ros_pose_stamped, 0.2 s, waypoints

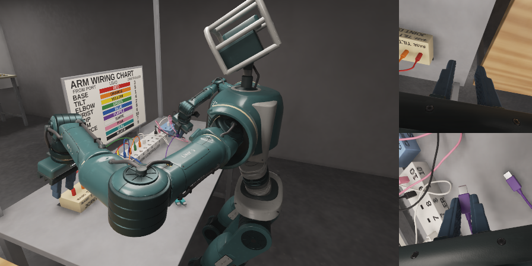R 403 -269 117, 36 -35 -86, -86 22 -45, 15. L 446 410 213, 34 0 -94, 0 100 0, 30. Base. Camera -63 753 598, 30 -87 -39, -94 -33 3
right_pose: {position: {x: 0.4028, y: -0.2686, z: 0.1171}, orientation: {x: -0.568, y: 0.781, z: -0.256, w: 0.045}}
right_gripper: {position: 0.0149}
left_pose: {position: {x: 0.4455, y: 0.4102, z: 0.2126}, orientation: {x: 0.000, y: 0.985, z: -0.002, w: 0.172}}
left_gripper: {position: 0.0296}
base: {forward: 0.0000, left: 0.0000, turn_left: 0.000}

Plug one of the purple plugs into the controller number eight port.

right_pose: {position: {x: 0.4148, y: -0.2713, z: 0.1298}, orientation: {x: -0.453, y: 0.847, z: -0.236, w: 0.150}}
right_gripper: {position: 0.0003}
left_pose: {position: {x: 0.4457, y: 0.4102, z: 0.2126}, orientation: {x: 0.000, y: 0.985, z: -0.002, w: 0.172}}
base: {forward: 0.0000, left: -0.0001, turn_left: 0.000}
